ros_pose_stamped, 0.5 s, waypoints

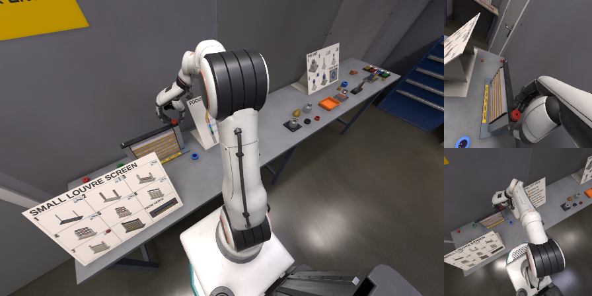R 635 -25 234, 1 -1 -100, 55 84 0, 34, tips 21 39 176, 34 94 178, 9 94 177, -14 57 94, -31 56 84. Base. Head -34 52. Camera 4 114 778, 51 -34 -79, -56 -83 0
pose: {position: {x: 0.6345, y: -0.0247, z: 0.2340}, orientation: {x: 0.287, y: 0.958, z: -0.003, w: 0.008}}
gripper: {position: 0.0341}
thumb: {thumb_x: 0.0210, thumb_y: 0.0386, thumb_z: 0.1762}
index: {index_x: 0.0340, index_y: 0.0941, index_z: 0.1779}
middle: {middle_x: 0.0091, middle_y: 0.0939, middle_z: 0.1775}
ring: {ring_x: -0.0143, ring_y: 0.0573, ring_z: 0.0937}
little: {little_x: -0.0308, little_y: 0.0560, little_z: 0.0841}
base: {forward: 0.0000, left: 0.0000, turn_left: 0.000}
head: {pan: -0.592, tilt: 0.907}

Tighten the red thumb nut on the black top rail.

pose: {position: {x: 0.6355, y: -0.0265, z: 0.2335}, orientation: {x: 0.004, y: 1.000, z: 0.001, w: -0.002}}
gripper: {position: 0.0335}
thumb: {thumb_x: 0.0213, thumb_y: 0.0393, thumb_z: 0.1762}
middle: {middle_x: 0.0092, middle_y: 0.0938, middle_z: 0.1775}
little: {little_x: -0.0300, little_y: 0.0562, little_z: 0.0833}
base: {forward: 0.0000, left: 0.0001, turn_left: 0.000}
